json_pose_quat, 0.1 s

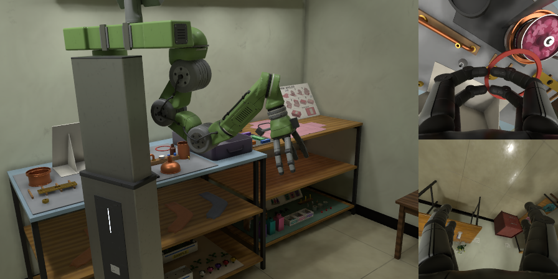R 104 -568 1069, 3 -34 -94, 100 8 0, 126, tips 18 -74 147, 18 74 147, -18 74 147, -18 -74 147. L 276 475 958, 1 1 -100, -99 -14 -1, 3, tips 18 10 131, 18 -8 130, -18 -9 130, -18 10 131. Base. Camera -955 -977 1454, 80 55 -26, 56 -83 -4
{"right": {"position": [0.104, -0.568, 1.069], "rotation": [0.128, 0.667, 0.724, -0.117], "gripper": 0.126, "thumb": [0.018, -0.074, 0.147], "index": [0.018, 0.074, 0.147], "middle": [-0.018, 0.074, 0.147], "ring": [-0.018, -0.074, 0.147]}, "left": {"position": [0.276, 0.475, 0.958], "rotation": [0.006, -0.754, 0.656, -0.001], "gripper": 0.003, "thumb": [0.018, 0.010, 0.131], "index": [0.018, -0.008, 0.130], "middle": [-0.018, -0.009, 0.130], "ring": [-0.018, 0.010, 0.131]}, "base": [0.000, 0.000, 0.000]}

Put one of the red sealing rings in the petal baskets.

{"right": {"rotation": [0.127, 0.667, 0.725, -0.116]}, "left": {"position": [0.238, 0.456, 0.955], "rotation": [0.001, -0.887, 0.462, -0.002], "gripper": 0.000, "thumb": [0.019, 0.007, 0.129], "index": [0.018, -0.005, 0.128], "middle": [-0.018, -0.003, 0.128], "ring": [-0.018, 0.003, 0.128]}}
